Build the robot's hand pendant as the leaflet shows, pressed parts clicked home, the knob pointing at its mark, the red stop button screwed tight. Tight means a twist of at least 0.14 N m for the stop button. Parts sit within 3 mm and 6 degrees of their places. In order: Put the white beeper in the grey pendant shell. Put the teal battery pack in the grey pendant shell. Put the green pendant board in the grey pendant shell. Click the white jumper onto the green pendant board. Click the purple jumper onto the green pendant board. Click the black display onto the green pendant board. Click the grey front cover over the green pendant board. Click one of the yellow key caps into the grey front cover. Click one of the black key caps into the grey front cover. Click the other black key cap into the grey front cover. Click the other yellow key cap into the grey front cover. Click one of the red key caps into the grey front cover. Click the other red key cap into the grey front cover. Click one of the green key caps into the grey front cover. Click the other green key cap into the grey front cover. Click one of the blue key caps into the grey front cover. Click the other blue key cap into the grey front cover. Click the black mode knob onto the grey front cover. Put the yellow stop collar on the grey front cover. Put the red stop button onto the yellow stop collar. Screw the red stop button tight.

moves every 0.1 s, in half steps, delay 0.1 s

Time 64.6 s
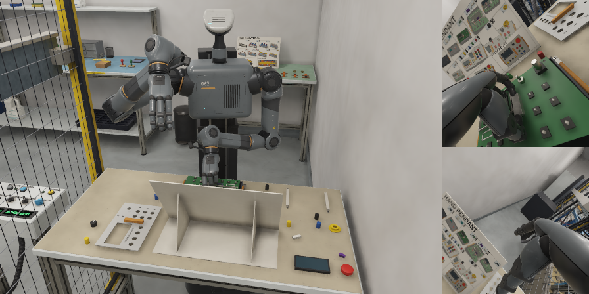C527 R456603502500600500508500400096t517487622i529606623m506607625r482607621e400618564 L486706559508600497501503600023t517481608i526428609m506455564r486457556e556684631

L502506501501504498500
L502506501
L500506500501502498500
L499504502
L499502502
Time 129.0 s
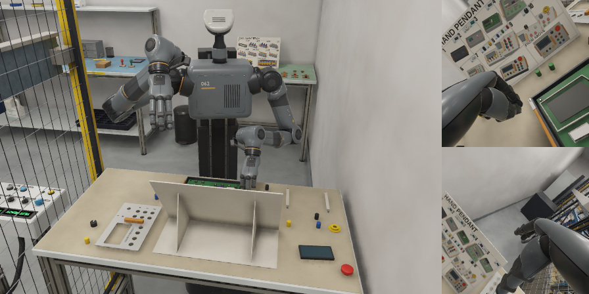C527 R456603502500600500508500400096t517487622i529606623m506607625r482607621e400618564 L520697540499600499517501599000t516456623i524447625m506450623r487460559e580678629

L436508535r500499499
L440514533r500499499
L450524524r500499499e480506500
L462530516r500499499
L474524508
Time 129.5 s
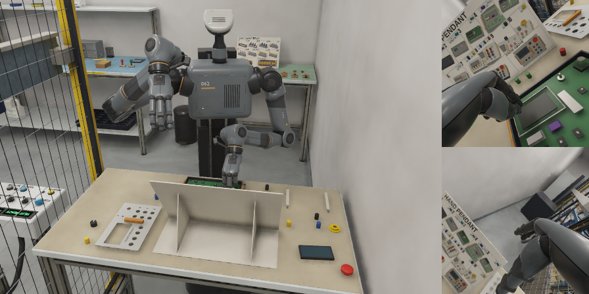C527 R456603502500600500508500400096t517487622i529606623m506607625r482607621e400618564 L504700549499600500517500599000t516456623i524447625m506450623r487458557e573681630

L485518504
hold
L499502502
hold
hold
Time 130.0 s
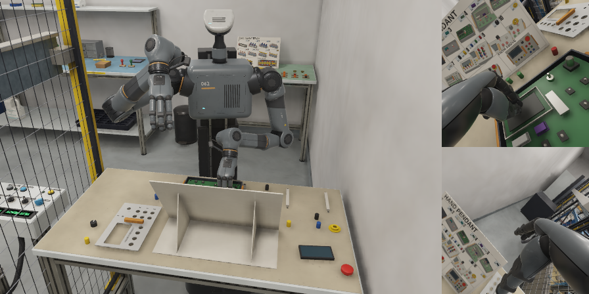C527 R456603502500600500508500400096t517487622i529606623m506607625r482607621e400618564 L500704550499600500517500598000t516456623i524447625m506450623r486457557e571681630

hold
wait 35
L508488497t502486494
L518476493t502490496i499507497m500504498r500501502
L538470484500498500500t501502499i500497499m500495500r500501505
L556470472t501504501i500498500m500496501r500503507
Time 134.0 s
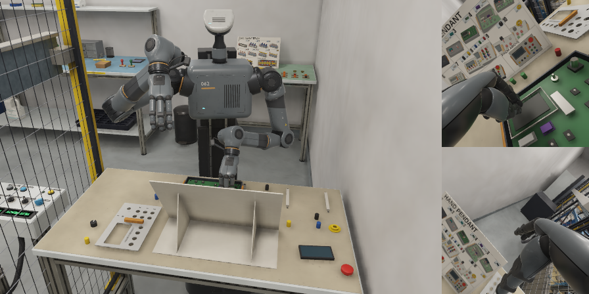C527 R456603502500600500508500400096t517487622i529606623m506607625r482607621e400618564 L503701549499600500517500599000t516457623i524447625m506449624r487458558e572681630

L571476463500496500500t500510501i501492500m500491501r500502507
L578486458501494498500t500506501i500497500m500496501r500500505
L583496456501494498500t500509500i501493500m500492500
L586500453500494500500t500503500i500498500m500498500
L589500456500494500500t500507500i501494500m500494500e539482500
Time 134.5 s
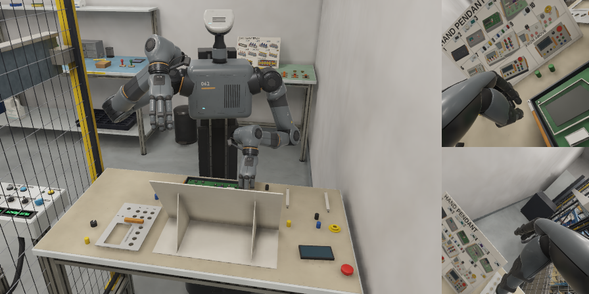C527 R456603502500600500508500400096t517487622i529606623m506607625r482607621e400618564 L523697538499600500513500599011t517467624i525439625m506439624r487459566e579679629

L586498459500494500500t500502500i500498500m500498500
L586496459498492499500t500507500i501493500m500493500
L584496458498492499500t500502500i500498500m500498500
L586500459500494500500t500507500i501494500m500493500
L588502458500494500500t500502500i500498500m500498500
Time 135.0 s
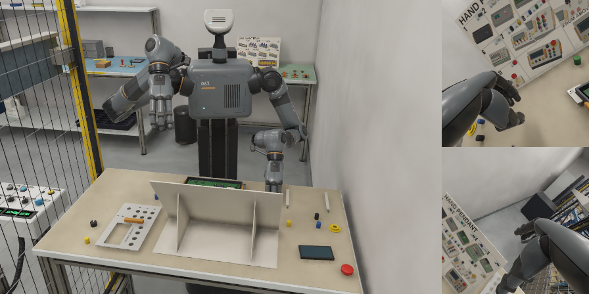C527 R456603502500600500508500400096t517487622i529606623m506607625r482607621e400618564 L547696527499600500507500600023t517473624i525433625m506433624r487459567e588675628

L589500456498494499500t500507500i501493500m500493500
L586498453498494499500t500502500i500498500m500499500
L578500447500494500500t500507500i501494500m500494500
L567504442500494500500t500502500i500498500m500498500
L550510430498492499500t500507500i501494500m500493500
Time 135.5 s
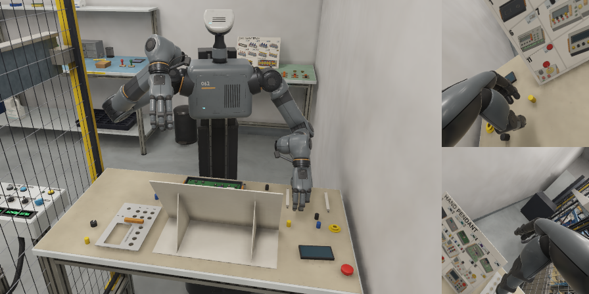C527 R456603502500600500508500400096t517487622i529606623m506607625r482607621e400618564 L570696514498600500501500600037t517480624i526426625m506426624r487459567e594670624

L535514419499492497500t500502500i500498500m500498500
L521516411499492497500t500507500i501494500m500494500
L515516406498492499500t500502500i500498500m500499500
L512514403498492499500t500507500i501494500m500494500
L509512404498494499500t500502500i500498500m500498500
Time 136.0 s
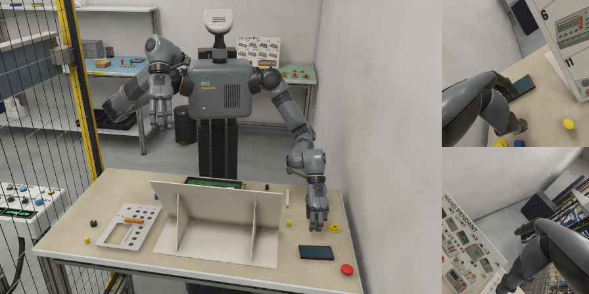C527 R456603502500600500508500400096t517487622i529606623m506607625r482607621e400618564 L578700491499600500494500600049t516486624i527420625m506420625r487459567e591666606

L505512413498494499500t500507500i501494500m500493500
L502512426498494499500t500502500i500498500m500498500
L498508449498496499500t500507500i501494500m500494500
L498502471t500510500i501490500m500490500
L497500488498498499500t500515500i501486500m500485500
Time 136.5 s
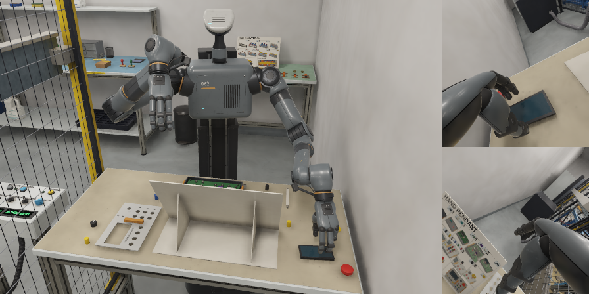C527 R456604502500600500508500400096t517487622i529606623m506607625r482607621e400618564 L580703471499600500489500599064t516494624i527413625m506413625r487459567e583659586

Lt501516498i501487500m500483500
Lt501512498i501491499m500488500
Li501494498
L500500500
Lm500501500
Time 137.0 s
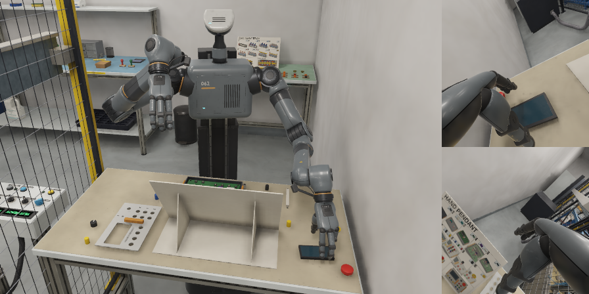C527 R456603502500600500508500400096t517487622i529606623m506607625r482607621e400618564 L580703470499600500489500599096t517513622i529399625m506394625r487459567e582658585

Lm500514500
Lm500543487
Lm500556464
Lm500541456
Lm500518470
hold
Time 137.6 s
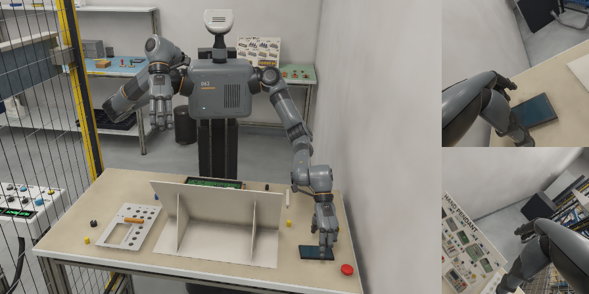C527 R456603502500600500508500400096t517487622i529606623m506607625r482607621e400618564 L580703470499600500489500599072t517513622i529399625m506451591r487459567e582658585

Li500496499m500502493
hold
hold
L500504500t500488502i500506501
L500510500t500483501i499511501
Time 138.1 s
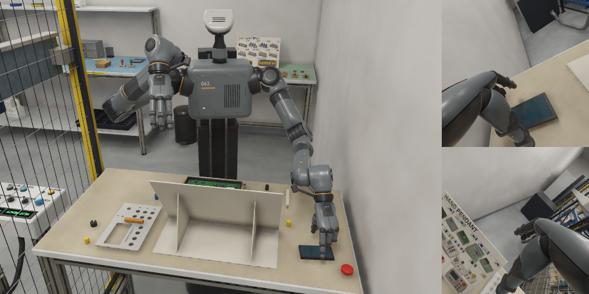C527 R456603502500600500508500400096t517487622i529606623m506607625r482607621e400618564 L580703470499600500489500599071t517513622i529395624m506456575r487459567e582658585

L500512500t500484497i499513501
L500514500t500488491i499512495
L500514500t500495493i499511490
L499514502t500497494i500505493
L500512500t500499500i500500499
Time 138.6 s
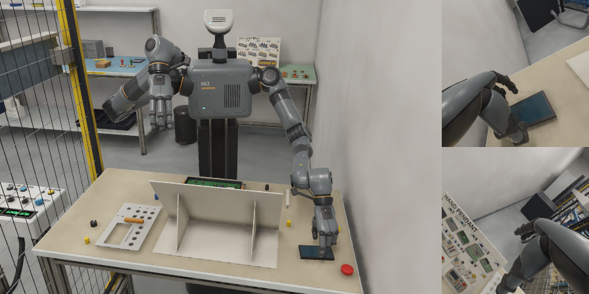C527 R456603502500600500508500400096t517487622i529606623m506607625r482607621e400618564 L580707470499600500489500599039t517491616i527416620m506456575r487459567e581658585

L500510500t500494498i500503501m500500499r500500499
L500506500t500499499i500501498r500501500
Lt500497499i500503499
Lt500494500i500507499m500500497r500500498
Lt500502500i500499499m500500501r500500501
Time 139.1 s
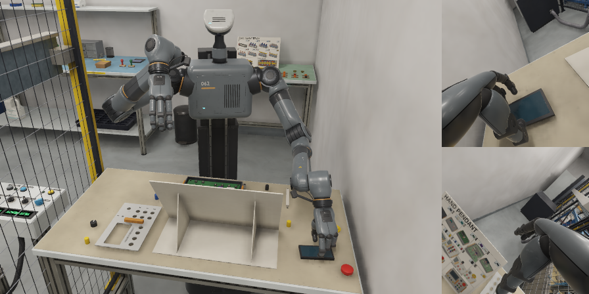C527 R456603502500600500508500400096t517487622i529606623m506607625r482607621e400618564 L580709470499600500489500599034t517488614i527418617m506456574r487460566e580659585

Li500497498r500500501
Lm500500502
Lt499505504i500495504
L501502503500504500500t500504505i500495506
L500504504500506500500i500497504
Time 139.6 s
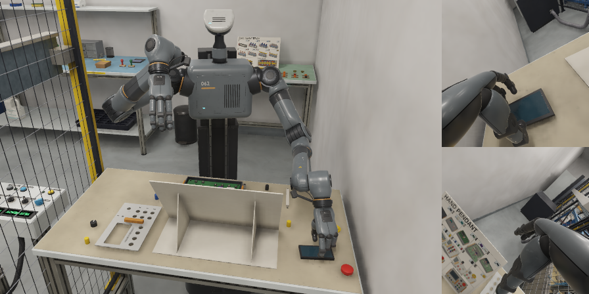C527 R456603502500600500508500400096t517487622i529606623m506607625r482607621e400618564 L580709470499600500489500599038t517491615i527416617m506457575r487460567e580659585

L501508503t500502502
L500508500
L500510500
L500508500
L499508502
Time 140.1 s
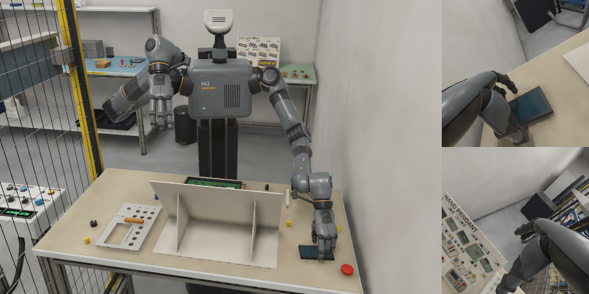C527 R456603502500600500508500400096t517487622i529606623m506607625r482607621e400618564 L580711471499600500491500600043t517494620i527413621m506457575r487460567e581659585

L499506502
L500506500
L500504500
hold
hold
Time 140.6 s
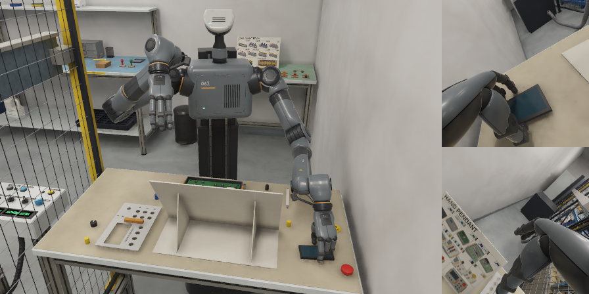C527 R456603502500600500508500400096t517487622i529606623m506607625r482607621e400618564 L580713471499600500491500600043t517494620i527413621m506457575r487460567e580659585

hold
L499502497
L500506496t500498497i500502497
L499506497t500496500i500504500m500500499
L498504499t500499498i500502498m500499500
L500504500t500498500i500501500
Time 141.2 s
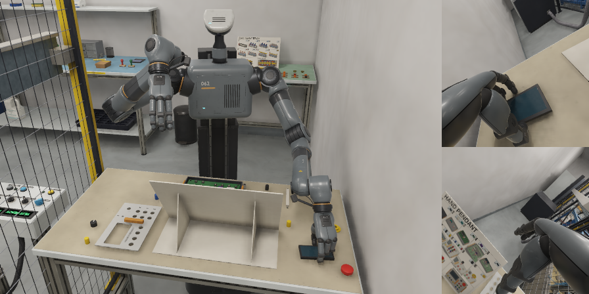C527 R456603502500600500508500400096t517487622i529606623m506607625r482607621e400618564 L580714470499600500491500600040t517493618i527416619m506456575r487460567e580659585

L499504502t501494499i500505499m500500499r500500498
Lt500489499i499510498m500500497r500500497
Lt500487499i499511498r500500497
Lm500500497r500500497
Lt501489499m500500497r500500497
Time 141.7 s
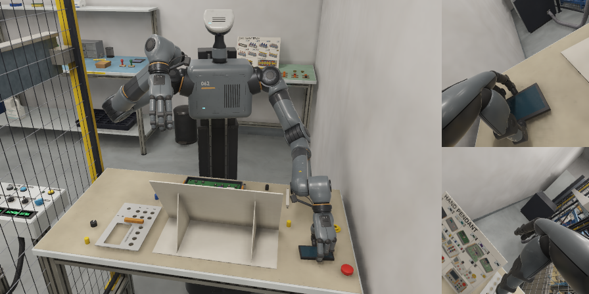C527 R456603502500600500508500400096t517487622i529606623m506607625r482607621e400618564 L579714470499600500491500600034t517489617i527420618m506456572r487460564e579659585

L502504501m500500497r500500497
Lm500500497r500500497
Lt502490499m500500497r500500497
hold
Lm500500497r500499498
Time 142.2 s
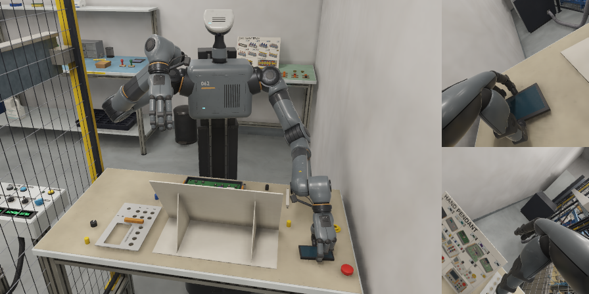C527 R456603502500600500508500400096t517487622i529606623m506607625r482607621e400618564 L579714470499600500491500600034t516488617i527420618m506456567r487460559e579659585

hold
hold
Lm500499498r500499499
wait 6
Lt502483497i499516496r500499500
Lt503479496i499519494
Li499520494
L500502500t503479496
hold
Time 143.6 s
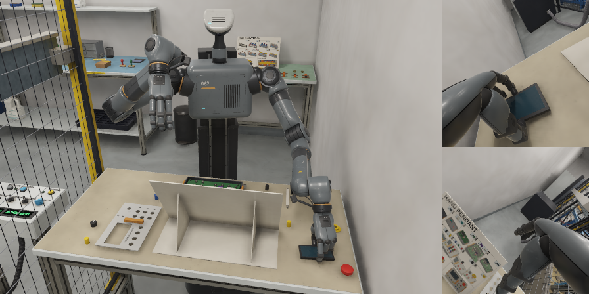C527 R456603502500600500508500400096t517487622i529606623m506607625r482607621e400618564 L579714471499600500491500600034t517488616i527421617m506455563r486457557e579659585

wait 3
L500498500
L501496498
L501494498
L500492500
L499492502
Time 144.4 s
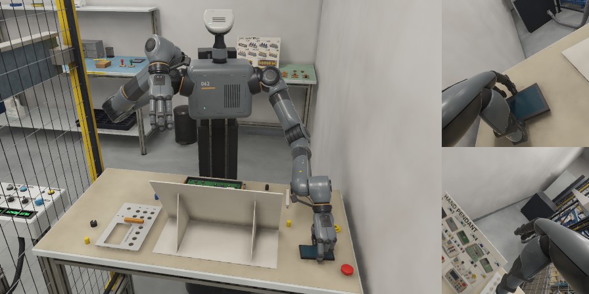C527 R456603502500600500508500400096t517487622i529606623m506607625r482607621e400618564 L579714470499600500491500600034t516488616i527421617m506455563r486457557e580659585

L500492500
L500492500
L498494499
hold
L500498500
hold
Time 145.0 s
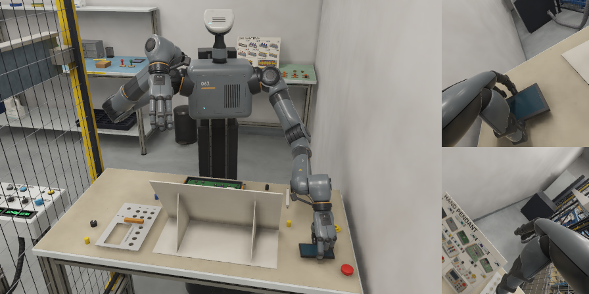C527 R456603502500600500508500400096t517487622i529606623m506607625r482607621e400618564 L579712470499600500491500600034t516488616i527421617m506455563r486457557e580659585

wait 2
L500498504
L500498511500502500500
L499498522
L498496530500502500500
L496494535500502500500
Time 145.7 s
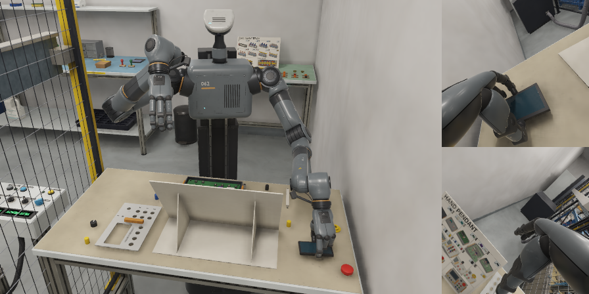C527 R456604502500600500508500400096t517487622i529606623m506607625r482607621e400618564 L579712474499600500492500600034t516488616i527421617m506455563r486457557e581661587

L494492534500502500500
L494494533500502500500
L498494530500502500500e519508526
L499496522502502501500
L497498512502502501500
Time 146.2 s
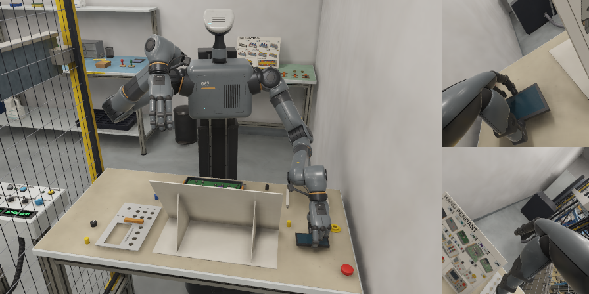C527 R456603502500600500508500400096t517487622i529606623m506607625r482607621e400618564 L578710482499600499494501600034t516488616i527421617m506455563r486457557e586665596

L498498504
Lt505479497
hold
hold
L499494506
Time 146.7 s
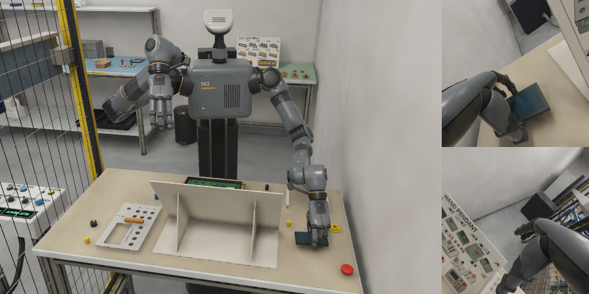C527 R456603502500600500508500400096t517487622i529606623m506607625r482607621e400618564 L578710483499600500495500600034t517488616i527421617m506455563r486457557e586665597

L497488516
L494480528
L493476536
L491480546
L490486552
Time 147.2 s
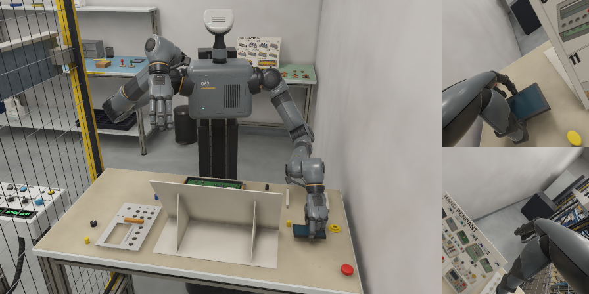C527 R456603502500600500508500400096t517487622i529606623m506607625r482607621e400618564 L576706489499600499495500600034t518488616i527421617m506455563r486457557e589666602

L489490554
L487494553
L486496553
L485496555
L482498556
